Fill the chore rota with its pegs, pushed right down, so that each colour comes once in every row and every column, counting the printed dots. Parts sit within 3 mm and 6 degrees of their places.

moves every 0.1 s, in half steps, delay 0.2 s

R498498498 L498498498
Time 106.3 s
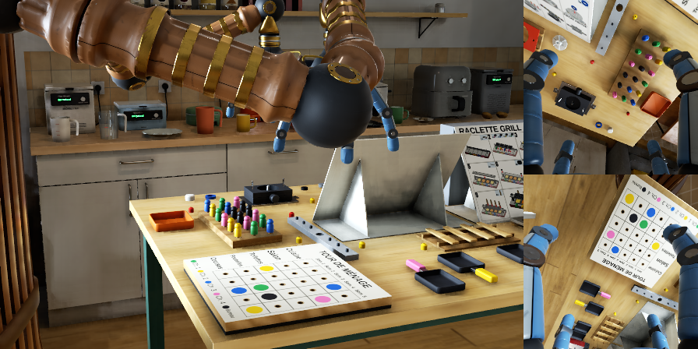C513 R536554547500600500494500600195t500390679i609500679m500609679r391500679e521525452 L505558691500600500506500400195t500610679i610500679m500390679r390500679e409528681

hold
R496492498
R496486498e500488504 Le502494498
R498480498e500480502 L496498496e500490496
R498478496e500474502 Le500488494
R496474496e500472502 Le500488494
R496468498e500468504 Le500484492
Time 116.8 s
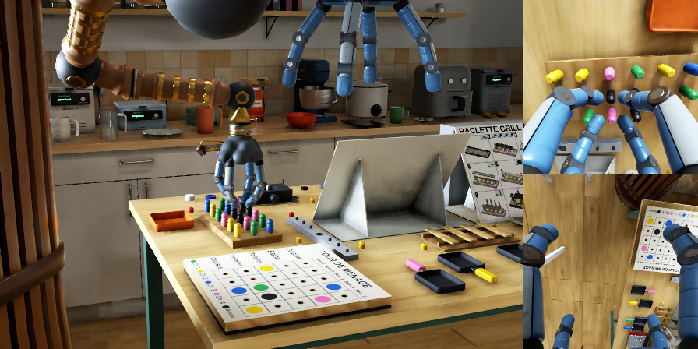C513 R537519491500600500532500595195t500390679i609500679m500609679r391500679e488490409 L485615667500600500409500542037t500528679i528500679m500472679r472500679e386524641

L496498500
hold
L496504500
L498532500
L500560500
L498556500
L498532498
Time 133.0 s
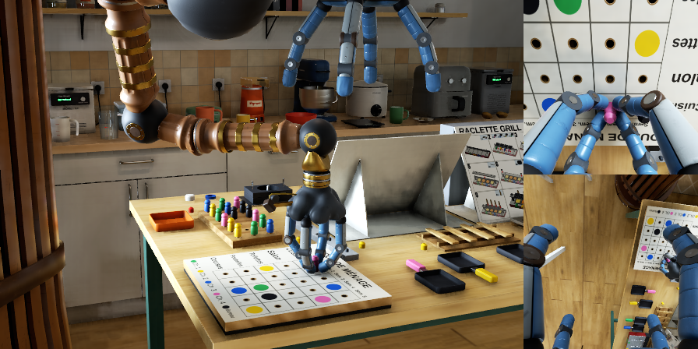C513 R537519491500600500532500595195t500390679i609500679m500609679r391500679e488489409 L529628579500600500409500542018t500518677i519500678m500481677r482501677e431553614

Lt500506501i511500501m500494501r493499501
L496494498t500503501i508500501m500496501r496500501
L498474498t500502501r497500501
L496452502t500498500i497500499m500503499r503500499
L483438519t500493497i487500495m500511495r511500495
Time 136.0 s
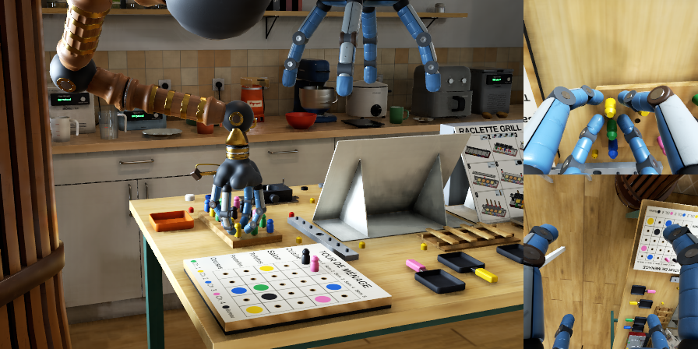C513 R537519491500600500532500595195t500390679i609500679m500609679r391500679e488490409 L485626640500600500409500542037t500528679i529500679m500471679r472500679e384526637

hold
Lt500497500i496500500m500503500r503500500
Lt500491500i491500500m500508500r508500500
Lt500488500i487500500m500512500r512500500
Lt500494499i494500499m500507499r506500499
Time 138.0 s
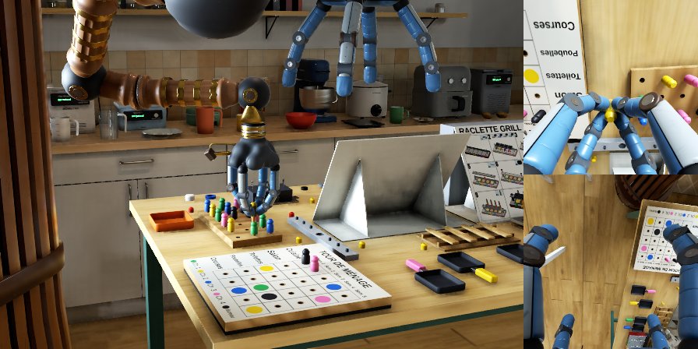C513 R537519491500600500532500595195t500390679i609500679m500609679r391500679e488489409 L497609622500600500409500542012t500515677i516500677m500484677r484500677e391531636

L558498406
L558496406i466501475m501533476r534499475e582544465
L558498406e582542460
L560500407e580544449
L560498407e579542441
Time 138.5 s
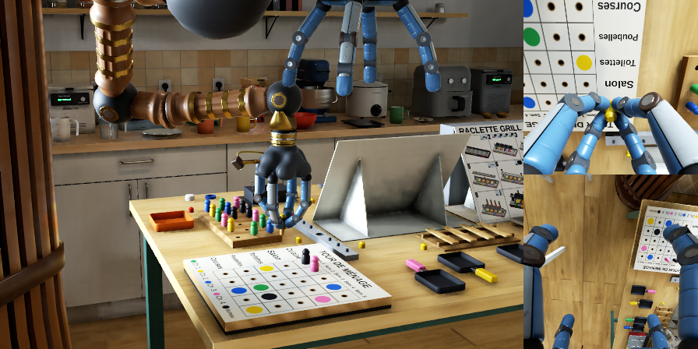C513 R537519491500600500532500595195t500390679i609500679m500609679r391500679e488489409 L514609597499600500409500542012t500515677i516500677m500484677r484500677e412544628

L558500408
L552502416
L543506428
L530508449
L517510469
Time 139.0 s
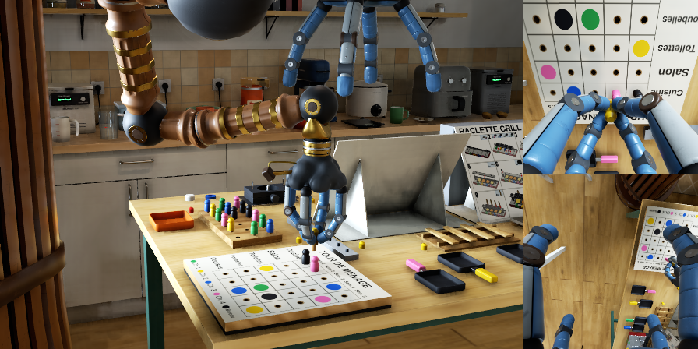C513 R537519491500600500532500595195t500390679i609500679m500609679r391500679e488489409 L530610573499600500409499542012t500515677i516500677m500484677r484500677e432554612

L507506486
hold
hold
hold
L498520500
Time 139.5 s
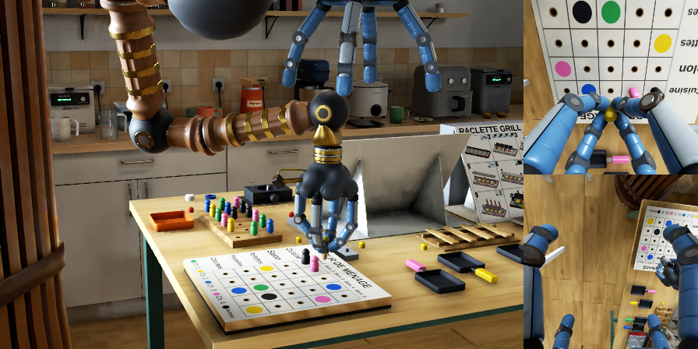C513 R537519491500600500532500595195t500390679i609500679m500609679r391500679e488489409 L534612567499600500409499542012t500515677i516500677m500484677r484500677e437557605

L498540500e500500504
L496544500
L496538498
L496526498
L496518498
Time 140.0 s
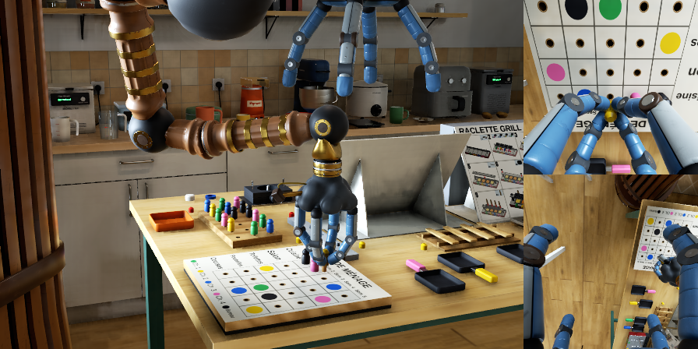C513 R537519491500600500532500595195t500390679i609500679m500609679r391500679e488490409 L534620568500600500409500542012t500515677i516500677m500484677r484500677e437557606

L496516498
L498516498
L498508500
hold
hold
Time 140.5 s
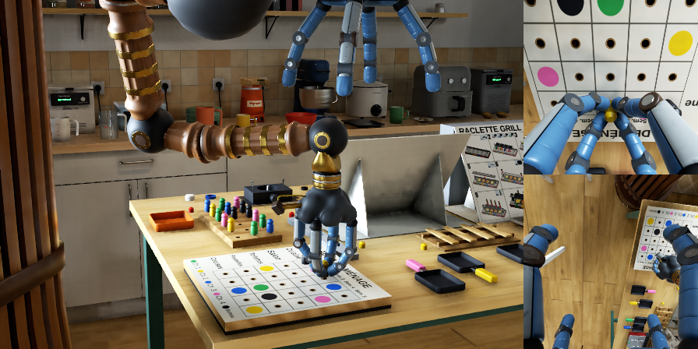C513 R537519491500600500532500595195t500390679i609500679m500609679r391500679e488490409 L534626567500600500409500542012t500515677i516500677m500484677r484500677e436557605

L498506498i467501476
L498512498
L496510498
L496504500
hold
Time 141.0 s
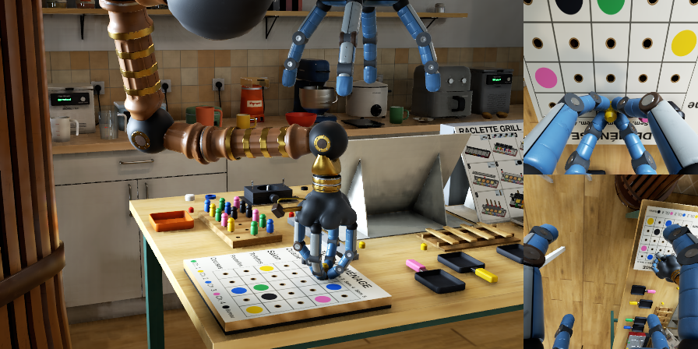C513 R537519491500600500532500595195t500390679i609500679m500609679r391500679e488490409 L534627567500600500409500542012t500515677i516500677m500484677r484500677e436557605

hold
Lt500488493i482501490m500518490r519499489
Lt500499500i499500500m500501500r501500500
Lt500501500i501500500m500499500r499500500
Lt500501500i501500500m500499500r499500500
Lt500502499i501500499m500499499r499500499
Lt500502499i502500499m500498499r498500499
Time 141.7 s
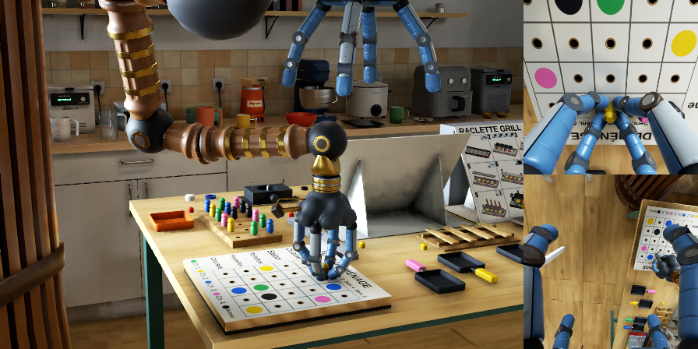C513 R537519491500600500532500595195t500390679i609500679m500609679r391500679e488490409 L534628568500600500409500542016t500517678i518500678m500481678r482500678e436557605

Lt500510500i510500500m500491500r490500500
Lt500510501i512500501m500488501r488500501
Lt500509502m500491502r492500502
Lt500506502i507500502m500494502r495500502
L498488500t500505501
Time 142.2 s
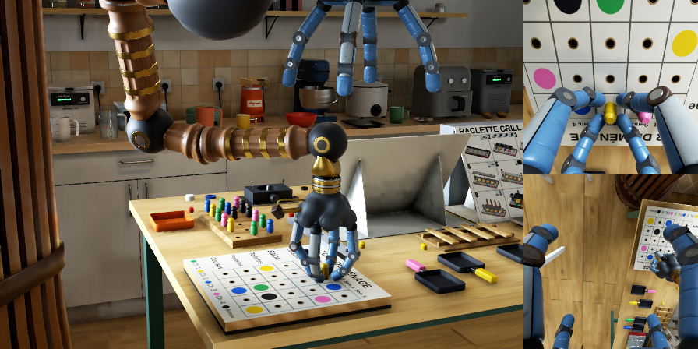C513 R537519491500600500532500595195t500390679i609500679m500609679r391500679e488490409 L534628568500600500409500542034t500526677i527500678m500473678r473500678e436557605

L498466500t500504501i503499501r497500501
L492444510t500499499i499500499m500501499r501500499e501496512
L481432531t500494498i492500497m500508497r508500497e493488530
L468442557t500499500i498500499m500502499r502500499
L456468580t500496498i492500497m500508497r508500497
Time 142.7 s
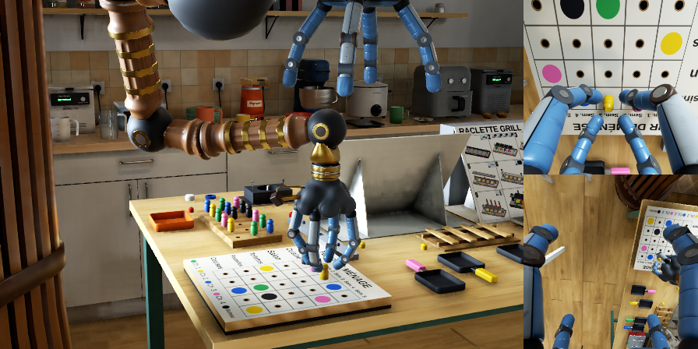C513 R537519491500600500532500595195t500390679i609500679m500609679r391500679e488490409 L533619569500600500409500542040t500530678i531500679m500470679r471500678e436557606

L452488592t500501501i502500501m500498501r497500501
L450496596t500498499i497500499m500503499r503500499
L450498594t500494497i492500496m500508496r508500496
L450498592t500501501i503500502m500497502r496500502e448464550
L452498592m500494503
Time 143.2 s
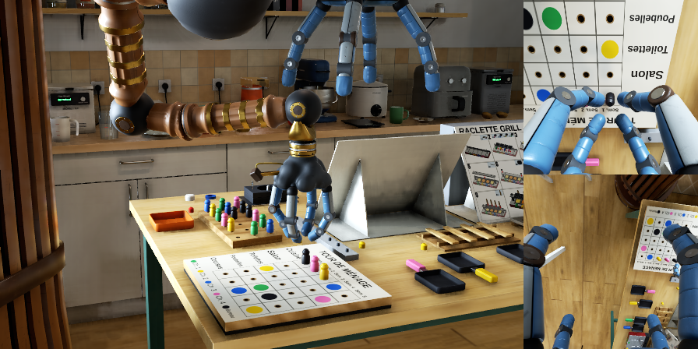C513 R537519492500600500532500595195t500390679i609500679m500609679r391500679e488490409 L521613592500600500409500542031t500527677i525500677m500476677r476500677e423550621

L452498592
L450498592
L450498592
L450498592
L450500594
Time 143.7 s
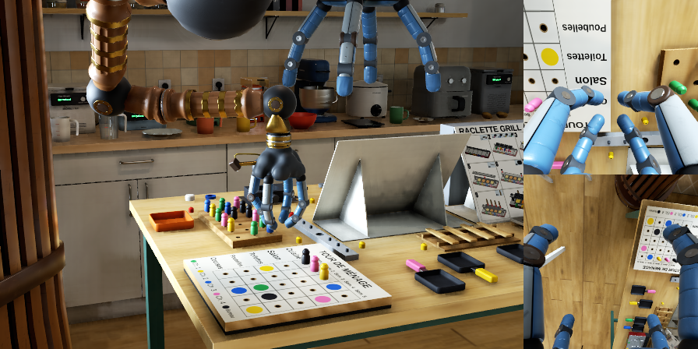C513 R537519491500600500532500595195t500390679i609500679m500609679r391500679e488490409 L509613617500600500409500542037t500528679i529500679m500472679r472500679e407540632

L452504588
L459510576
L467514559
L476514539
L487510519
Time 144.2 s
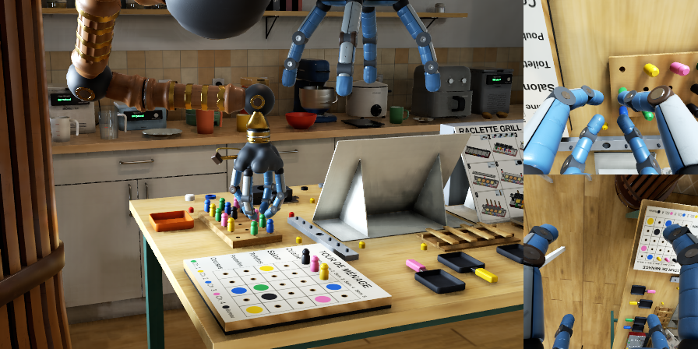C513 R537519491500600500532500595195t500390679i609500679m500609679r391500679e488490409 L497615641500600500409500542037t500528679i529500679m500472679r472500679e394531637

L494504506
hold
hold
L498524498
L498548498e514510497
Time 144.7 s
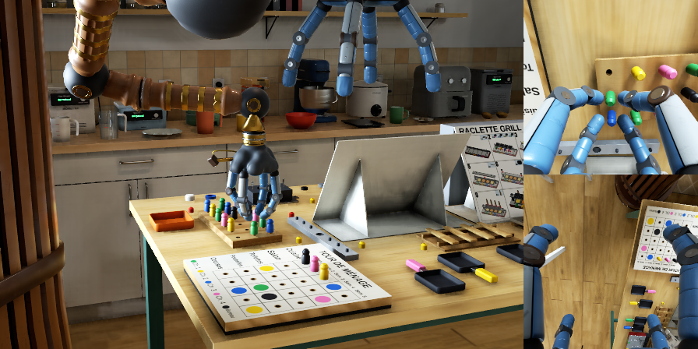C513 R537519491500600500532500595195t500390679i609500679m500609679r391500679e488490409 L495617645500600500409500542037t500528679i529500679m500472679r472500679e392530637

L500546498
L498528500
L498512498
hold
hold
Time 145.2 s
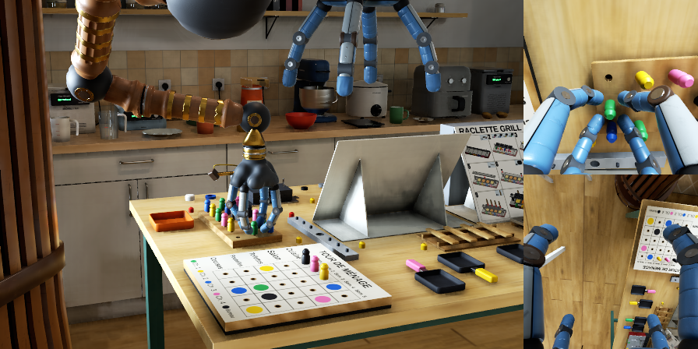C513 R537519491500600500532500595195t500390679i609500679m500609679r391500679e488490409 L495627645499600500409500542037t500528679i529500679m500472679r472500679e394532636

hold
Lt500498500i497500500m500502500r503500500
Lt500492500i491500500m500508500r509500500
Lt500488500i487500500m500512500r512500500
Lt500491500i491500500m500509500r509500500
Lt500493496i488500494m500511494r512500494
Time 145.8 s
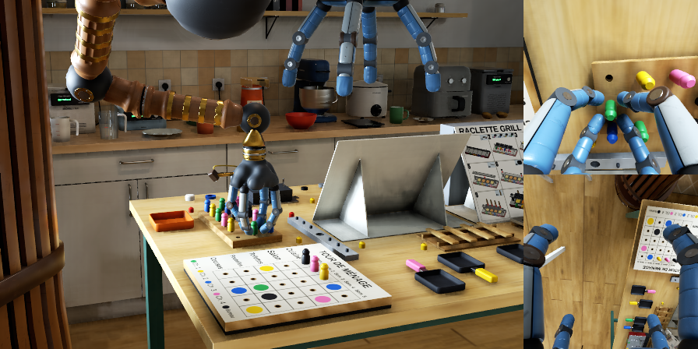C513 R537519491500600500532500595195t500390679i609500679m500609679r391500679e488490409 L495627645500600500409500542032t500525679i526500679m500474679r475500679e394532636

Lt500485491i476500485m500523486r524500485
L496494500t500480487i470500479m500529480r530500479
L496478500t500477485i466500475m500533476r534499475
L498456498t500476484i464500473m501535474r536499473
L502430490t500476484m501536474r537500473
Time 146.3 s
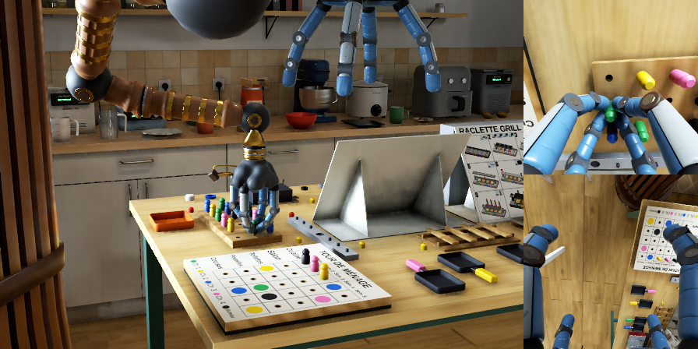C513 R537519491500600500532500595195t500390679i609500679m500609679r391500679e488490409 L495627645500600500409500542013t500516677i516500678m500484677r484500678e394532636

L509416474i464501473
L522438445
L538470416r536499473
L544490400
L546498398
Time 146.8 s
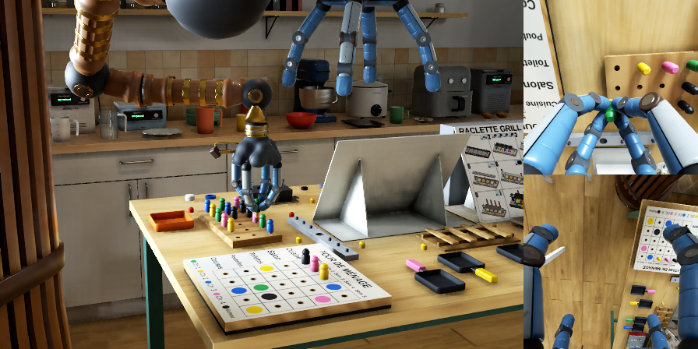C513 R537519491500600500532500595195t500390679i609500679m500609679r391500679e488490409 L498610639500600500409500542012t500515677i516500678m500484677r484500678e393530638

L544500400i465501474m501535475r536499474
L542498400
L542498400e565536473
L542498400
L542498402
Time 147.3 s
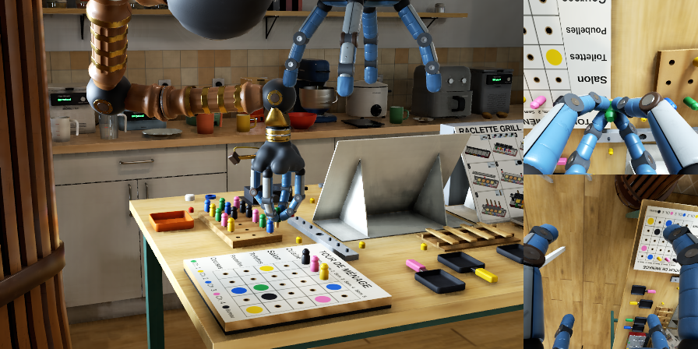C513 R537519491500600500532500595195t500390679i609500679m500609679r391500679e488490409 L511609612500600500409500542012t500515677i516500678m500484677r484500678e408540632

L544498400
L544498400
L542498400t500477485i465501475m501534476r535499475
L542498400e565532435
L542498400e565530429
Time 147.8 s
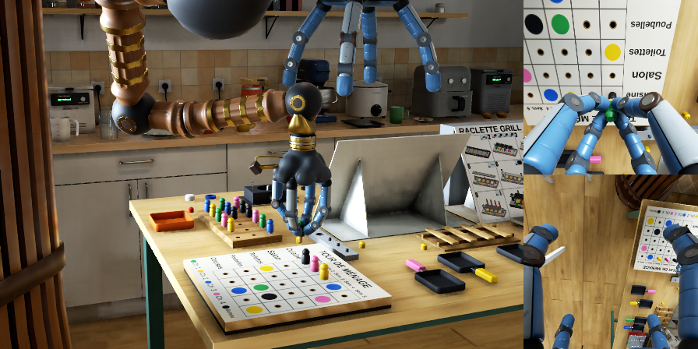C513 R537519491500600500532500595195t500390679i609500679m500609679r391500679e488490409 L523609585499600500409500542012t500515677i516500678m500484677r484500678e426550620

L542500404e559528422
L540500410
L536502417
L531504427i466501475m500533476r534499475e528520405
L522508443e517514423
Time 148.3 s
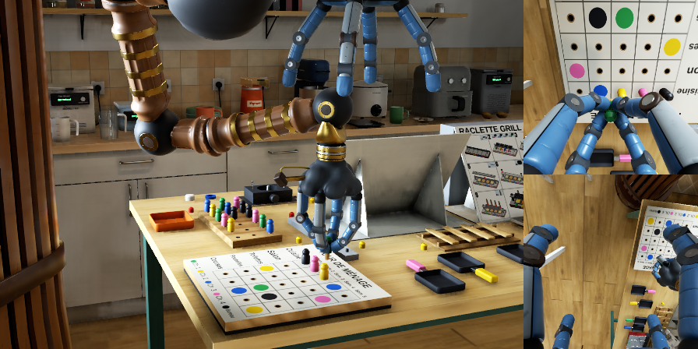C513 R537519491500600500532500595195t500390679i609500679m500609679r391500679e488489409 L536610559499600500409499542012t500515677i516500678m500484677r484500678e442558600

L514510459e518504465
L507506478
hold
L498498500
hold
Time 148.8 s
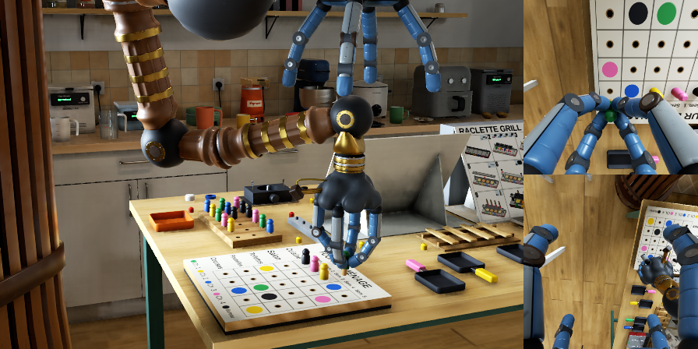C513 R537519491500600500532500595195t500390679i609500679m500609679r391500679e488489409 L542612545499600500409499542012t500515677i516500678m500484677r484500678e448561585

hold
L496520500
L496542500
L496546500
L496538500
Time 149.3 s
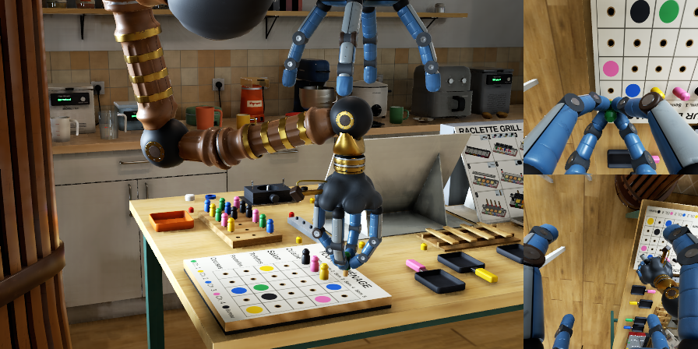C513 R537519491500600500532500595195t500390679i609500679m500609679r391500679e488489409 L542614545500600500409500542012t500515677i516500678m500484677r484500678e447561585

L496526500
L496518500
L496516498
L496516498
L496510500
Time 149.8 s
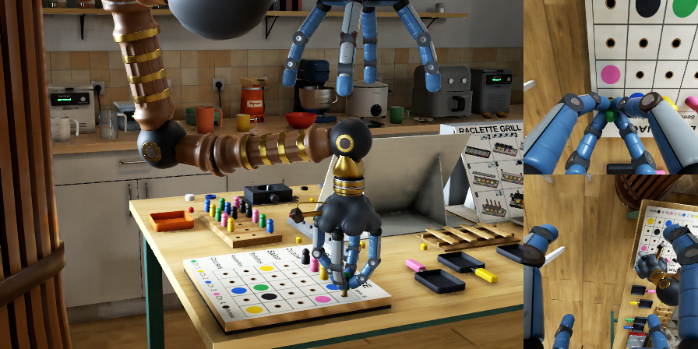C513 R537519491500600500532500595195t500390679i609500679m500609679r391500679e488489409 L542623545500600500409500542012t500515677i516500678m500484677r484500678e446561584

hold
hold
hold
L496506500
L496512500
L496510500
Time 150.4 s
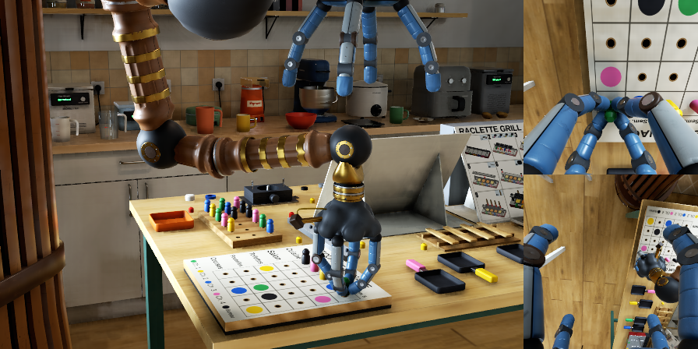C513 R537519491500600500532500595195t500390679i609500679m500609679r391500679e488489409 L542626545500600500409500542012t500515677i516500678m500484677r484500678e445561584

L496504500
hold
hold
Lt500488493i482500489m500518490r519499489
Lt500499500i499500500m500501500r501500500
Lt500501500i501500500m500499500r499500500
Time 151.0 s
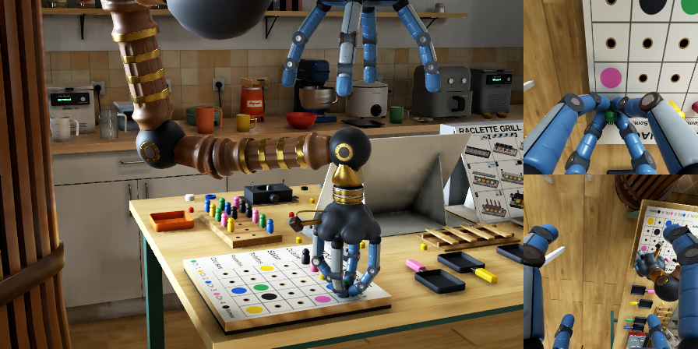C513 R537519491500600500532500595195t500390679i609500679m500609679r391500679e488489409 L542627545500600500409500542013t500516677i516500678m500484678r484500678e445561584

Lt500501500i501500500m500499500r499500500
Lt500501499i501500499m500499499r499500499
Lt500502499i502500499m500498499r498500499
Lt500510500i510500500m500490500r489500500
Lt500511501i512499501m500490501r487499501
Li509499501r491499501
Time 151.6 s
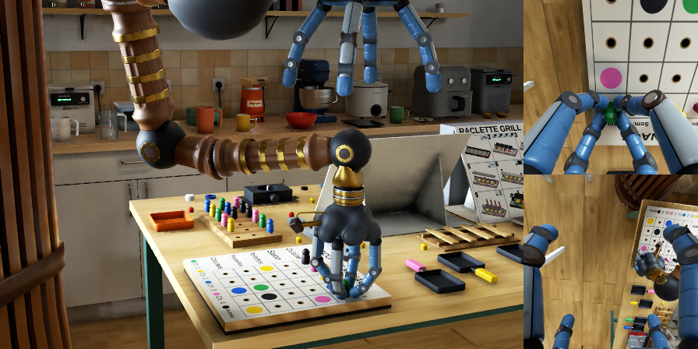C513 R537519491500600500532500595195t500390679i609500679m500609679r391500679e488489409 L542628545500600500409500542019t500520677i519501677m500481677r481501677e445561584

Lt500505501m500497501
L496486500t500503501i502500501r498500501
L496464500t500499500i498500499m500503499r502500499
L491444512t500493497i491500496m500509496r509500496
L483434533t500489495i484500493m500515493r515500493
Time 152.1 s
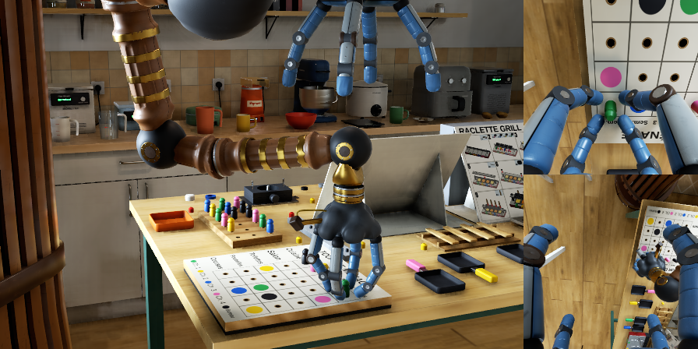C513 R537519491500600500532500595195t500390679i609500679m500609679r391500679e488489409 L542626545500600500409500542039t500530679i529500679m500472678r470500678e445561584

L475444559t500501501i501500501m500499501r498500501e493488562
L471468579t500501501i500500501m500500501r500500501e490478596
L466488591t500506504i510500505m500490505r491500505e478476593
L464496597t500503502e467478577
L462498598i505500502m500494502e459478568
